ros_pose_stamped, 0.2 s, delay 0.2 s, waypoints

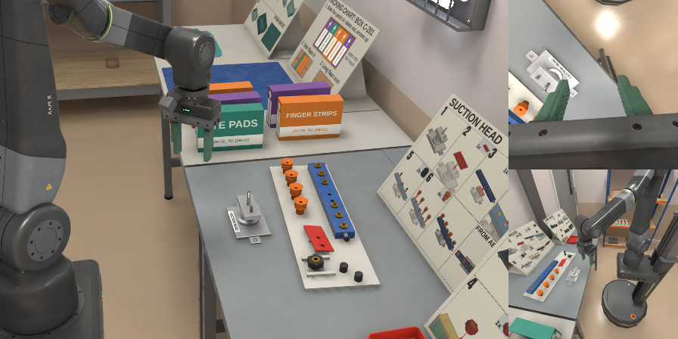R 382 217 192, -1 0 -100, -81 58 1, 59. Base. Camera 226 -861 809, 22 83 -52, 97 -24 4
pose: {position: {x: 0.3824, y: 0.2174, z: 0.1917}, orientation: {x: 0.456, y: -0.890, z: -0.003, w: 0.003}}
gripper: {position: 0.0595}
base: {forward: 0.0000, left: 0.0000, turn_left: 0.000}

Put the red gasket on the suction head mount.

pose: {position: {x: 0.4709, y: 0.1691, z: 0.1619}, orientation: {x: 0.545, y: -0.839, z: 0.001, w: -0.001}}
base: {forward: 0.0001, left: 0.0000, turn_left: 0.000}
